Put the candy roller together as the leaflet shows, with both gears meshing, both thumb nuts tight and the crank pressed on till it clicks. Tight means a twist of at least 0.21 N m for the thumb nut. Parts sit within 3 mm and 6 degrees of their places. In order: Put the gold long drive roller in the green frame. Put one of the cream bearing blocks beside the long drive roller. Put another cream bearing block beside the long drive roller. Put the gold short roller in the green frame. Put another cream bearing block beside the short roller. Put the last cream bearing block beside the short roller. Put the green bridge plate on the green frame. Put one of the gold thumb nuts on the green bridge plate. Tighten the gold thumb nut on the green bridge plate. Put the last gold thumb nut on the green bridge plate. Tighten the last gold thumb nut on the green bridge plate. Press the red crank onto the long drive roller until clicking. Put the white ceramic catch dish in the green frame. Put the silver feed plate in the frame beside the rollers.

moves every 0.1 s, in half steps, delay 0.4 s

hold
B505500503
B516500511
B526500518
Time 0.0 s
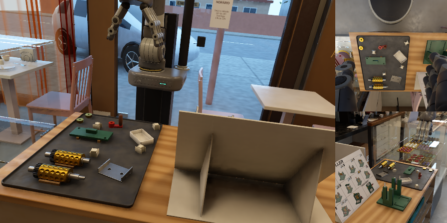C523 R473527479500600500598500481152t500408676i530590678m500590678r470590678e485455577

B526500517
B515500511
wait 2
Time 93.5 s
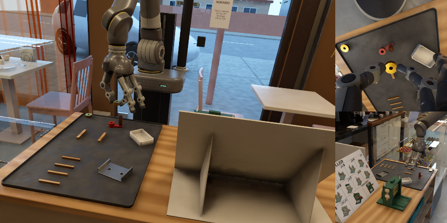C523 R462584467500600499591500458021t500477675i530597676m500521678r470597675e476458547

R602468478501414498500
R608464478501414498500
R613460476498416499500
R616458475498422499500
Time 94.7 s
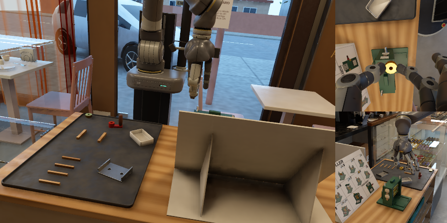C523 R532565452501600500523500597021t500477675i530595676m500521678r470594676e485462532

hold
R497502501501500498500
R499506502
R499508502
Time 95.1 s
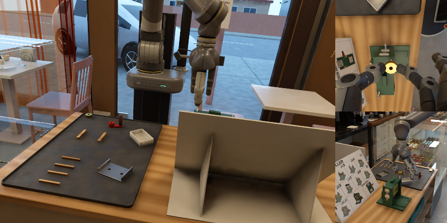C523 R534570452500600500521500598021t500477675i530595676m500521678r470594676e486463529

R499508502
R500510500
R500512500
R500512500
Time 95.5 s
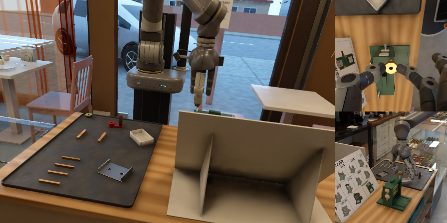C523 R534571452501600500521500598021t500477675i530595676m500521678r470594676e485463529

R500510500
R500510500
R500512500
R500508500
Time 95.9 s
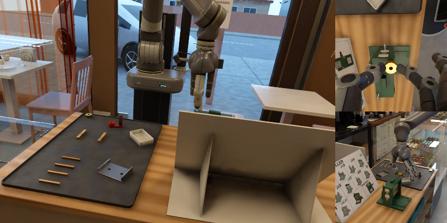C523 R534573452501600500521500598021t500477675i530595676m500521677r470594676e485463528

hold
hold
Rt500509497m500486495
hold
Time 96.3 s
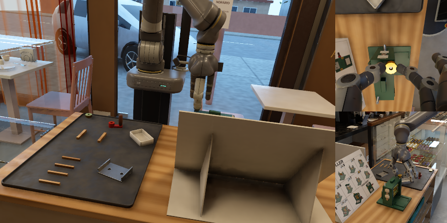C523 R534576452501600500521500598021t500477675i530595676m500521677r470594676e485464527

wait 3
R497498503499510502500
R498496506499522504500
R498496506501538503500
R498498506500556500500
R499498504500576500500m500488496
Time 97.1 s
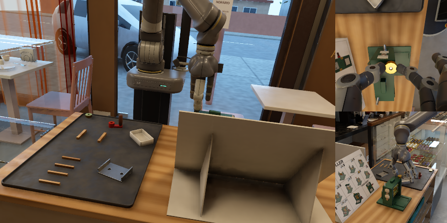C523 R534576452501600500521500598021t500476675i530595676m500521677r470594676e485464527

R499498504500592500500
R499498504500598500500t500509497m500490496
R499498504500600500500t500508497
R500498504500600500500
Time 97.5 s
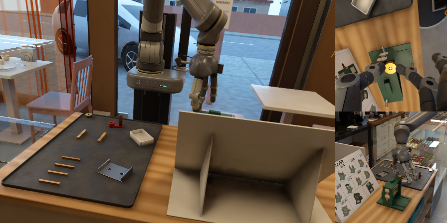C523 R534576452500600500548500588021t500475676i530595676m500520677r470594676e487464528

R500498504500598500500t500508497
R500498504500600500500t500509497m500487496
R500498504500600500500t500510497m500486495
R501498503500600500500t500511497m500484495
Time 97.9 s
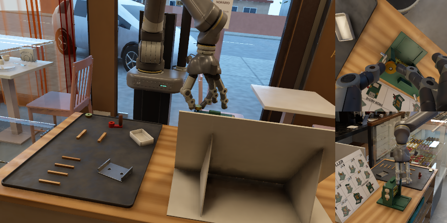C523 R535576452500600500594500534021t500476675i530595676m500520677r470594676e490463529

R501498503500598500500t500510497m500484495
R501500503500598500500t500508497m500486495
R501500503500600500500t500507498m500487496
R502500501501600498500t500505498m500490496
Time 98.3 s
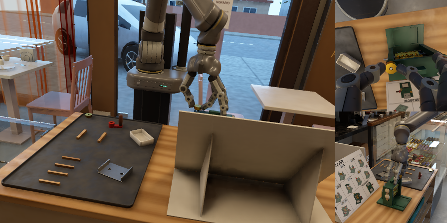C523 R535576452499600499591500459021t500477675i530595676m500521678r470594676e492463530

R500500500501598498500t500504499m500491497
R500500500500598500500t500504499m500493498r500501500
R500500500500600500500i500501500m500492497
R497500501500598500500t500505498
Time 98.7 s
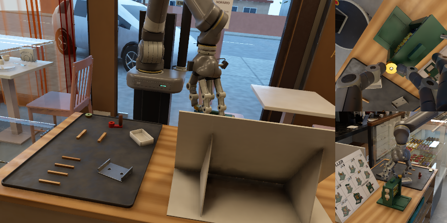C523 R535576452499600500538500407021t500477675i530595676m500521678r470594676e495463531

R497500501500598500500
R497500501500598500500
R497500501498598499500t500506498i500499500m500490497
R497498501497598501500t500508498m500487496
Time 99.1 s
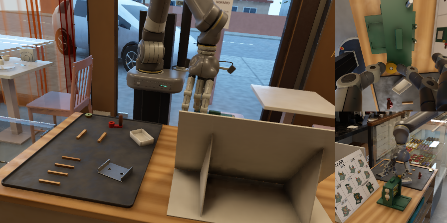C523 R535576452500600500472500404022t500476676i530595676m500522678r470595676e497463532

R497498501500598500500t500509497m500486495
R497500501500598500500m500487496r500499500
R497500501500598500500t500508497m500489496
R497498503500598500500t500507498m500491497
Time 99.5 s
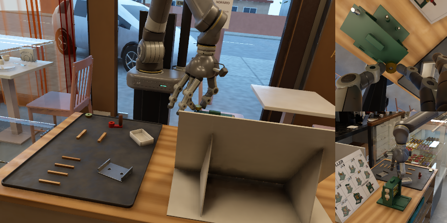C523 R535576452500600500409500459022t500476675i530595676m500521678r470595676e499463533

R497500503500588500500t500506498m500492498
R497500501500572500500m500493498
R499500502500544500500t500506498m500494498
R499500502499516502500t500506498m500495498r500501500
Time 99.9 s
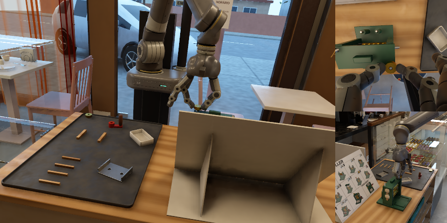C523 R534576452500600500406500533021t500476676i530595676m500520678r470594676e501463534

Rt500505498i500501499r500502499
Ri500503499r500503499
Rr500503499
Rt500502499i500501500m500498499r500501500
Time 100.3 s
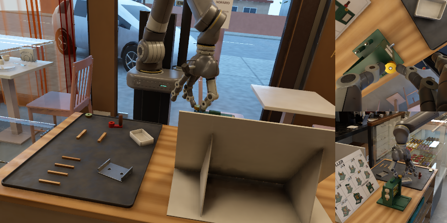C523 R534576452500600500436500577022t500475676i530595676m500520678r470594676e503463535

R497500501500498500500t500500501i500497501m500501500r500498501
R497500501500496500500t500498500i500497501m500502500
Rt500497500m500503500
R500500500500482500500t500497499m500504500
R500500500500460500500
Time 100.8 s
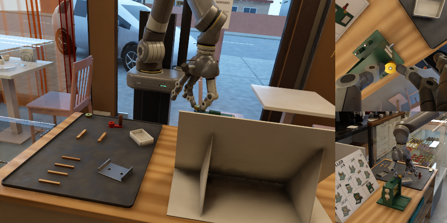C523 R534576452499600500437500578022t500475676i530598675m500520678r470598675e503463535

R500500500500434500500t500499500i500506497m500503500r500505498
R500500500502412501500i500517491m500503500r500516491
R501498498502402501500i500520489r500519489
R501500498501400498500i500519488r500516490
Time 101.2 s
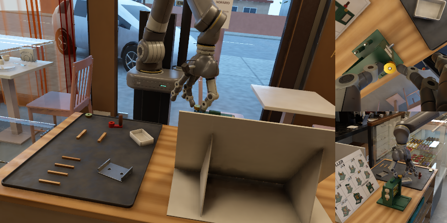C523 R534576452499600500432500573028t500471676i530595676m500523678r470596676e503463535

R500500500501400498500i500513490r500513490
R499500502500400500500i500509493r500509492
R500498500500402500500i500506495r500507494
R500500500500400500500
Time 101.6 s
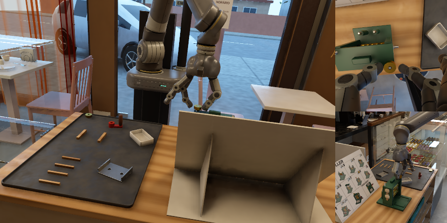C523 R534576452499600500402499519033t500470676i530609669m500527678r470609669e501463534

R500500500500400500500
R500500500502402501500i500501499
R500498500502400501500
R500500500500400500500
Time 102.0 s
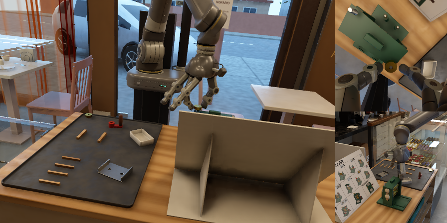C523 R534576452500600500416500445034t500470676i530624658m500527678r470622659e498463533

R499500502500402500500i500502498
R499500502500402500500
R500500500502400501500
R500500500502400501500
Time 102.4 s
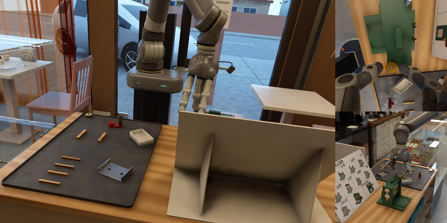C523 R534576452499600500470500405034t500470676i530623658m500527678r470624657e496463532

R500500500500400500500
R500500500500400500500
R500498500500402500500
R501500498502402501500
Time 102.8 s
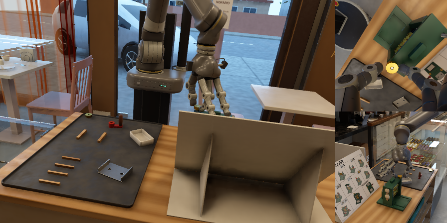C523 R534576452499600500554500416034t500470676i530623659m500527678r470624657e494463531

R498500499502400501500
R500500500500400500500
R500500500500402500500
R500500500500402500500
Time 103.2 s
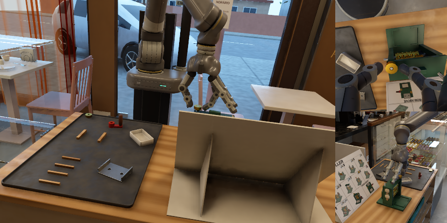C523 R535576452500600500597500478034t500470676i530623659m500527678r470624657e491463530

R501500498500400500500i500503497
R500500500500408500500
R500500500500422500500
R500500500500446500500
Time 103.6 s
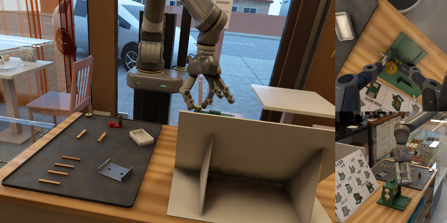C523 R534576452500600500585500552034t500470676i530623659m500527678r470624657e489464528

R500500500500476500500
hold
hold
Rt500503500i500502498m500497500
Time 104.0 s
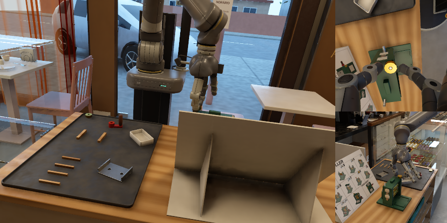C523 R535576452500600500531500595034t500470676i530622659m500527678r470624657e486464527

R500500500500502500500t500505500m500496500
Rt500505500m500496500
R500500500500502500500t500504500m500496500
R500500500500504500500t500506498i500502498m500491497r500498501
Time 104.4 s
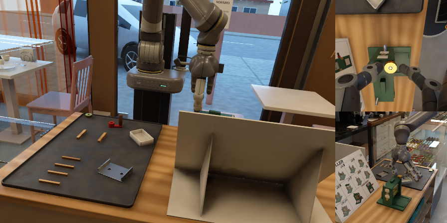C523 R535576452500600500521500598033t500470676i530622659m500527678r470624657e485464526

R499498502t500513495i500499501m500480492r500494505
R499498502500502500500t500514495i500494505r500493506
R500498500500502500500t500515495i500492506m500481493r500492506
R500498500500502500500i500491506r500492506
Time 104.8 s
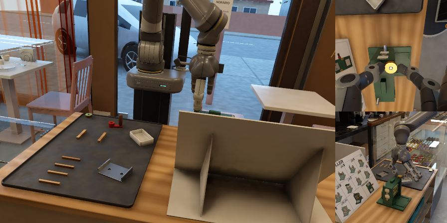C523 R535576452500600500522500597025t500474676i530621660m500523678r470624657e485464526

R499498502500502500500i500493505m500481493r500492506
R499498502500502500500t500513495i500492505r500492505
R499498502500506500500t500514495i500492505r500492505
R499498502500522500500t500515495m500479492r500492505
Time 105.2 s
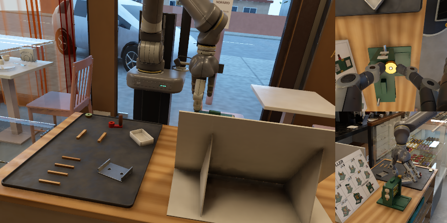C523 R535576452500600500524500597021t500476675i530614666m500521677r470616664e485464526

R499498502500542500500i500495503r500492505
R499498502500568500500i500496502r500492504
R500500500500590500500t500514495m500481493r500495502
R499500502500600500500
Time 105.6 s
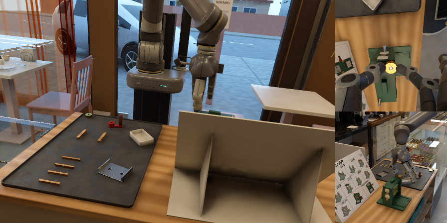C523 R535576452500600500526500596021t500476675i530606671m500521677r470607670e486464526

R499498502500600500500t500513496i500497501m500483494r500497501
R499500502500600500500t500512496
R499500502500600500500i500497501m500484494
R499500502500600500500t500511496i500497501
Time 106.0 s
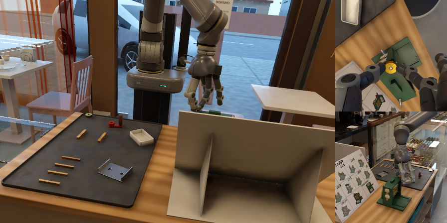C523 R535576452500600500576500565021t500476676i530600674m500520677r470598675e488464527

R499500502500600500500m500485494
R499500502500600500500
R499500502500600500500
R499500502500600500500
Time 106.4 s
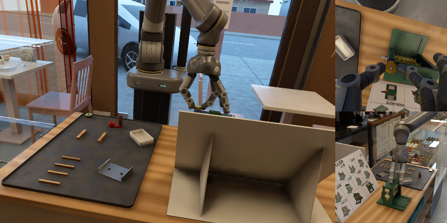C523 R535576452500600500600500493021t500476676i530597675m500521677r470595676e490464529

R499500502500600500500t500511496m500483494
R499500502500600500500
R499500502500600500500
R499500502500600500500
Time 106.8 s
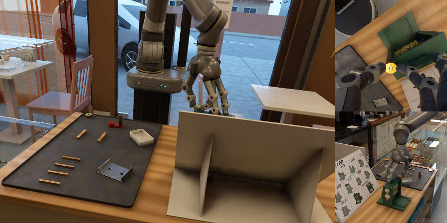C523 R535577452500600500566500425021t500476675i530595676m500521677r470595676e493463530

R499500502500600500500
R499500502500600500500
R501498503500600500500
R501498503500600500500
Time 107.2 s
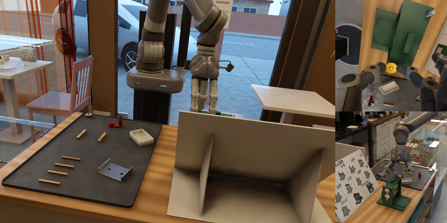C523 R535577452500600500495500400021t500477675i530595676m500521677r470595676e495463531

R499500502500600500500
R499500502500600500500
R499498502500600500500
R499498502499600502500
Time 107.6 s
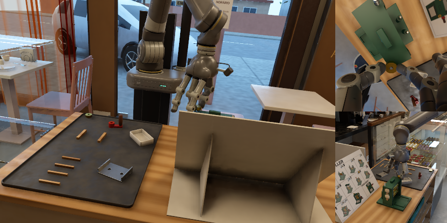C523 R535577452500600500426500433021t500477675i530595676m500521677r470595676e498463532

R499500502499600502500
R499500502498598499500
R499500502498588499500
R499500502500572500500
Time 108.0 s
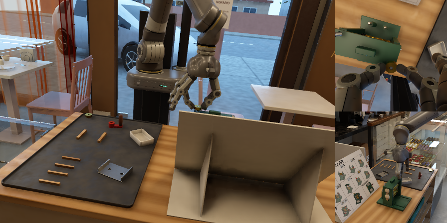C523 R534577452500600500400500504021t500477675i530595676m500521677r470595676e500463533

R500500500500546500500
hold
R499500502500502500500
hold
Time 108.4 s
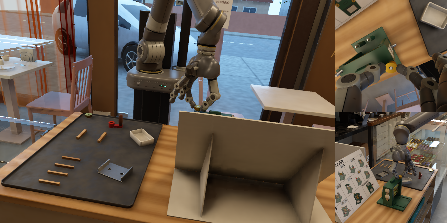C523 R534577452500600500427500568021t500476675i530595676m500521677r470595676e502463534

Rt500510497m500486495
Rt500504499m500494498
R500500500500498500500t500499500m500501500
Rt500498500m500502500
R500500500500496500500t500497500m500503500
R500498500500482500500t500497500m500503500
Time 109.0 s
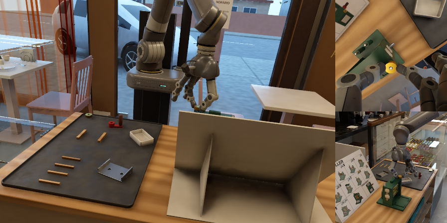C523 R534577452500600500437500578021t500476675i530595676m500521677r470595676e503463535

R500498500500460500500
R500500500500434500500i500512494m500502500r500512494
R498500499500414500500t500499500i500520489m500502500r500520489
R500500500500402500500t500499500i500520488r500520488
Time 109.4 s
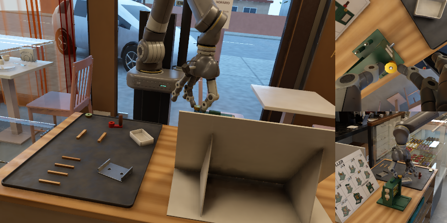C523 R535577452500600500434500575027t500473676i530595676m500523678r470595676e503463535

R500500500500400500500i500516489r500516489
R500500500500400500500i500511491r500511491
R500500500502400501500i500508494r500507494
R500500500502400501500i500505496r500504496
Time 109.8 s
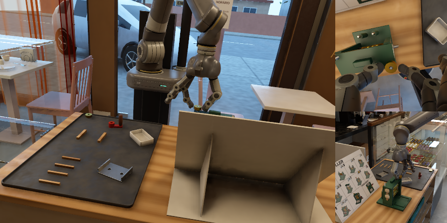C523 R535577452499600500404500529031t500472676i530609669m500526678r470610669e501463534

R500500500500400500500
R497498501500400500500
R497498501502400501500
R500500500502402501500
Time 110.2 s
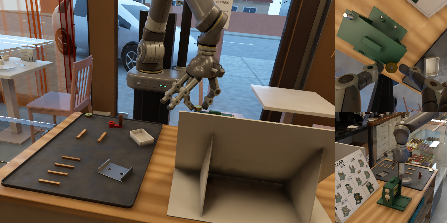C523 R535577452499600500412499453032t500471676i530623658m500527678r470623659e499463533

R501502498500402500500
R500500500501402498500
R497500501502400501500
R498500499500400500500
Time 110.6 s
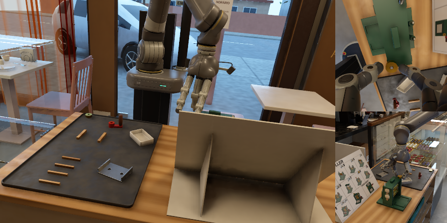C523 R535576452499600500470500405032t500471676i530625657m500527678r470624657e497463532

R500500500500402500500
R500498500500402500500
R500500500502400501500
R500500500502400501500
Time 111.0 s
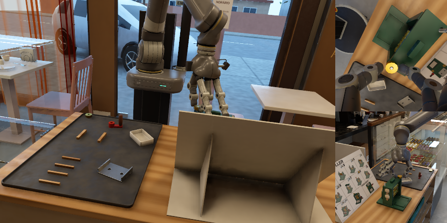C523 R535577452499600500546500411032t500471676i530625657m500527678r470624657e494463531

R500500500500400500500
R500498500500402500500
R500500500500402500500
R500500500500400500500
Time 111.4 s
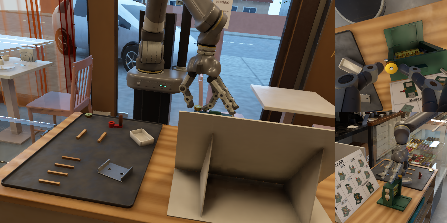C523 R535577452500600500591500459032t500471676i530625657m500527678r470624657e492463529

R500500500500400500500
R500500500500400500500
R500500500501408503500
R500500500502424501500
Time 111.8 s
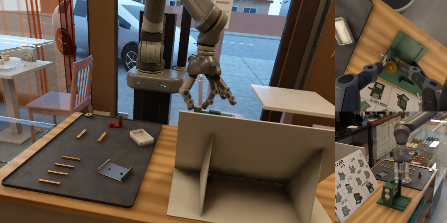C523 R535577452500600500590500544032t500471676i530625657m500527678r470624657e489464528

R501500498500446500500
R498500499500476500500
R499500502500494500500
hold
